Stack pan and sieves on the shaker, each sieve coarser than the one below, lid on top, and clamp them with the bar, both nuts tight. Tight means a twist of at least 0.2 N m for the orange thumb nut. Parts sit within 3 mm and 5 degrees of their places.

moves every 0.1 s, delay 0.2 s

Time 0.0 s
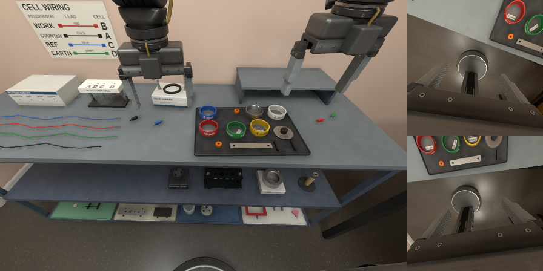C546 R560544323500600500600500509110e606476278 L479555326500600500600500509110e441468268

hold
R500498500 L500498500
R500495500e500495500 L500495500e500495500
R500490500e500489500 L500490500e500489500
R500484500e501483501 L500484500e500483501
R500479499e500479501 L500479500e500479501
R500475499e499476500 L500475500e500476499
R499471500e497474498 L500471499e500475497
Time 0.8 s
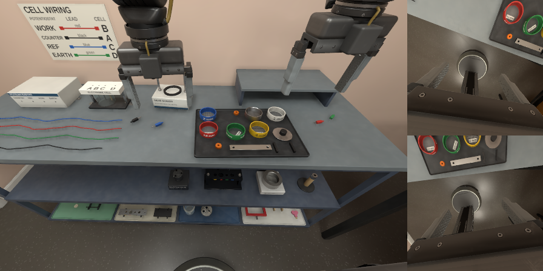C546 R560544323500600500600500509110e606476278 L479555326500600500600500509110e441468268

R499471500e497475498 L500471499e500476497
R500476500e499477499 L499476500e500478499
R500479499e501478500 L499479500e500478500
R500478500e501478500 L500478500e500477500
R500476500e500477500 L501476500e500477500
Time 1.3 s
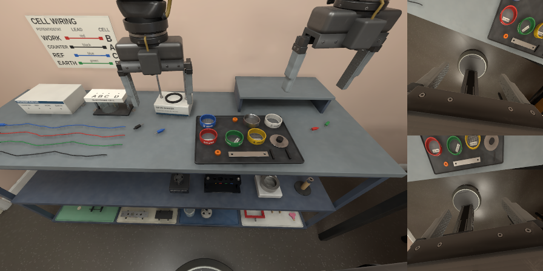C546 R560542323500600500600500509110e605475277 L479553326500600500600500509110e441467268

R500478500e500478500 L500478500e500478501
R500477500e500478500 L500478499e500478500
R500478500e500478500 L499478499e500478500
R500479500e501478500 L500479500e500478500
R500478500e500478500 L500478500e500478501
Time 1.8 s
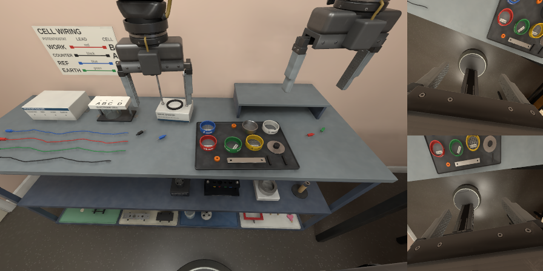C546 R560542323500600500600500509110e605475277 L479554326500600500600500509110e441467268

R500477500e500477500 L500477500e500478500
R500478499e500478500 L500478500e500478500
R500479499e501478500 L500479500e500478500
R500478500e500478500 L500478500e500478500
R500478500e500478501 L500478500e500478500
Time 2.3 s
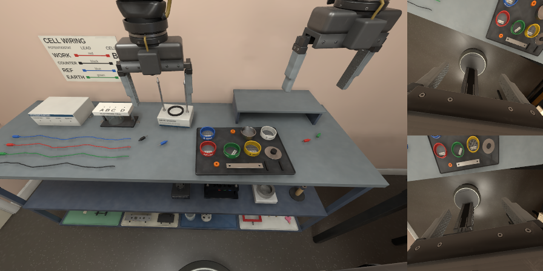C546 R560542323500600500600500509110e605474277 L479553326500600500600500509110e441466267

R500478500e500478501 L500478500e500478500
R500478500e500478500 L500478500e500477500
R500477500e500477500 L500477500e500477500
R500478500e501478501 L499479499e499478501
R499482499e502479502 L499482499e499478502
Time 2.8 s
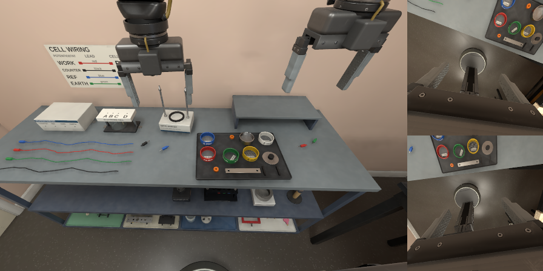C546 R560543323500600500600500509110e605475277 L479554326500600500600500509110e441467268

R499488500e503484502 L500487500e500483503
R500494500e501491501 Le500491502
Re500498500
L500499500
hold
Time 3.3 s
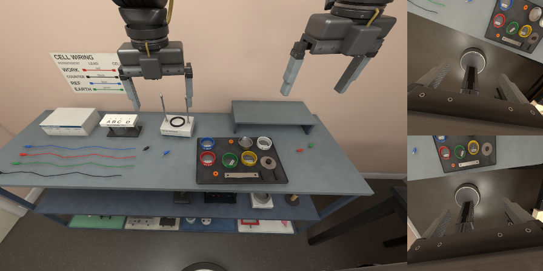C546 R560545323500600500600500509110e606476278 L479556326500600500600500509110e441468269

hold
hold
hold
B500500504
B500500512
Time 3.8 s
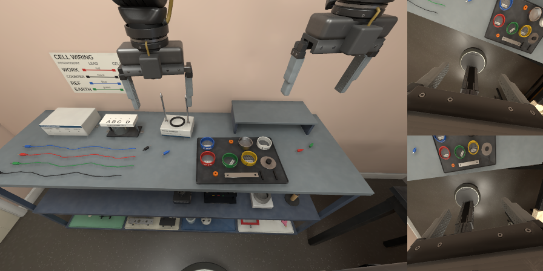C546 R560544323500600500600500509110e606476278 L479555326500600500600500509110e441468268

B500500520
R498499500 L498500500 B500500528
R497499500 B500500535
B500500543
B500500550
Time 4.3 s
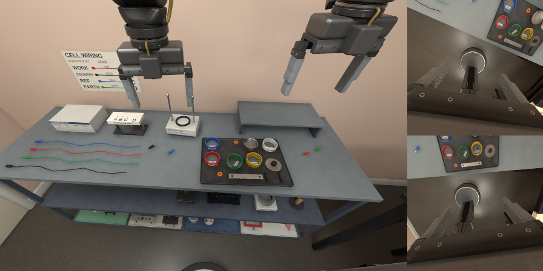C546 R560544323500600500600500509110e605476279 L479555326500600500600500509110e440468268

L499500500 B500500556
R499500500 B500500561
B500500566
B500500572
R498499500 L498499499 B500500576
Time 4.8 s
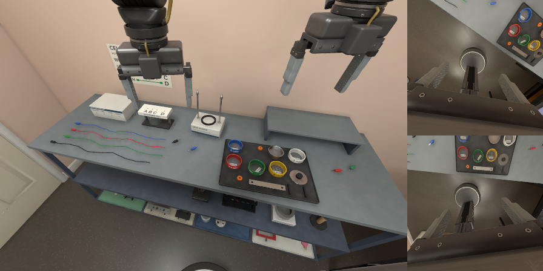C546 R559544323500600500600500509110e606476278 L479555326500600500600500509110e440468268

B500500579
B500500582
B500500584
L500500499 B500500586
B500500587
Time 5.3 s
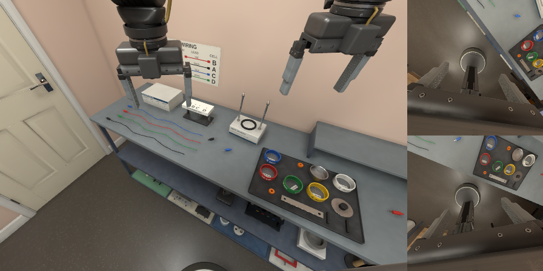C546 R559544323500600500600500509110e606476278 L479555326500600500600500509110e440468268

B500500585
B500500586
B500500584
B500500581
B500500577
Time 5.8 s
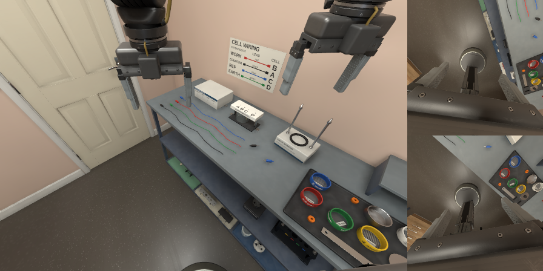C546 R559544323500600500600500509110e606476278 L479555325500600500600500509110e440468268

B500500574
B500500570
B500500565
B500500559
B500500552
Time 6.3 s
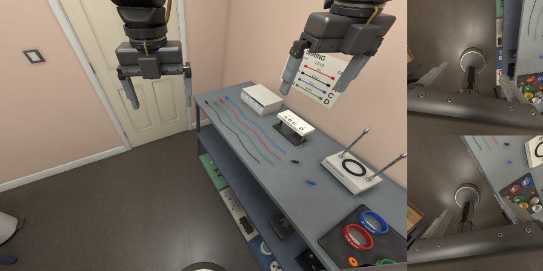C546 R559544323500600500600500509110e604476281 L479555326500600500600500509110e439468267

R501500499 B500500546
B500500540
L502500500 B500500532
B500500524
R502500499 B500500516
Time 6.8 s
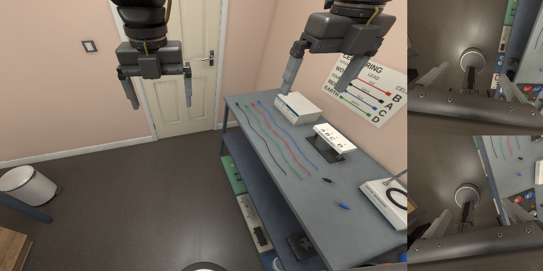C546 R559544323500600500600500509110e606476278 L479555326500600500600500509110e440468268

B500500508
B501500500
B504500491
L501499500 B509500481
B513500471
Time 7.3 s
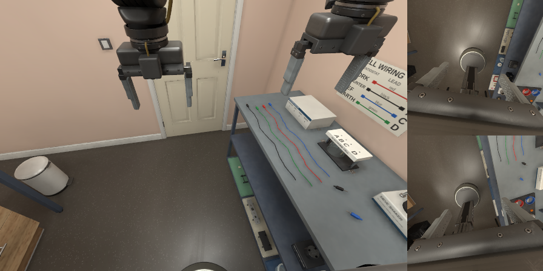C546 R560544323500600500600500509110e606476278 L479555326500600500600500509110e441468268

R502501503 L502501503 B517499462
B521499453
B525499446
R502500500 B528499440
B531498433
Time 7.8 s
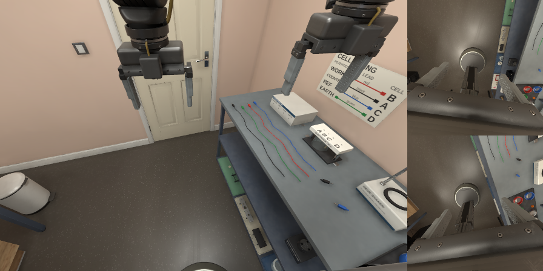C546 R560544323500600500600500509110e608476277 L479555326500600500600500509110e442468271

L501500500 B533498428
B535497424
L502500501 B536497421
B538497417
B539497418
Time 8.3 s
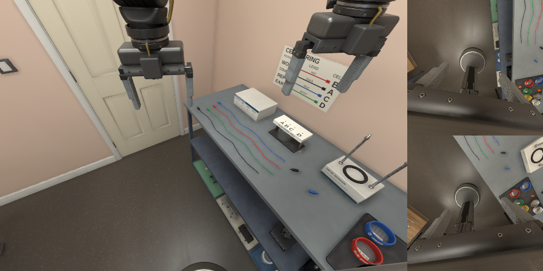C546 R560544322500600500600500509110e608476277 L479555326500600500600500509110e443468272

B539497416
B538497417
R501500499 B537497420
B536497423
B534497426
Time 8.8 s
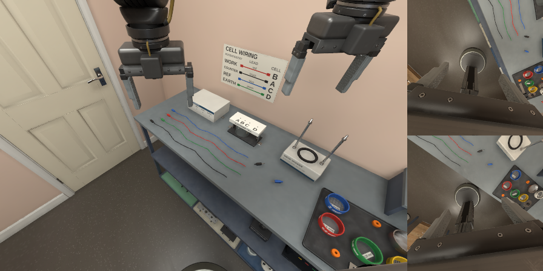C546 R560544322500600500600500509110e608476276 L479555326500600500600500509110e443468272

B531497433
B529498439
B526498447
R498499499 B522498453
L498499498 B518499459
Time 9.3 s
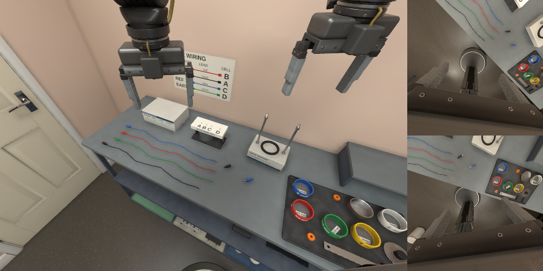C546 R560544322500600500600500509110e606476277 L479555326500600500600500509110e441468268

B514499469
B510499477
B506499486
R498499498 L498499498
hold
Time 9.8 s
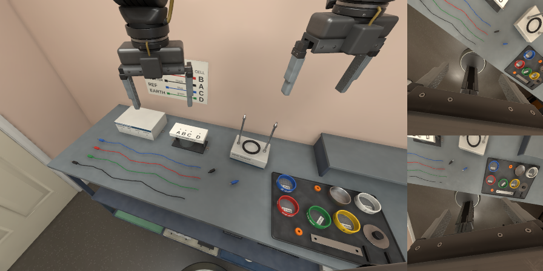C546 R560544322500600500600500509110e606476277 L479555326500600500600500509110e441468268

hold
hold
hold
hold
R505506501500500500484 B500500500
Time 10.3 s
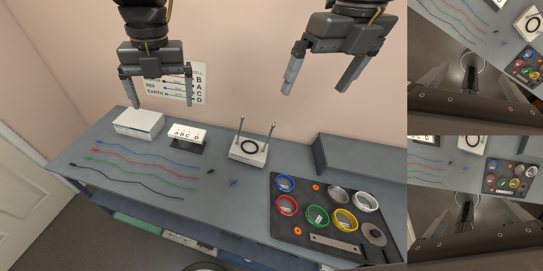C546 R560544323500600500600500509110e606476278 L479555326500600500600500509110e441468269

R509513500
R518525500
R527535500500499500500
R536547501e535527506
R541555501e537532506
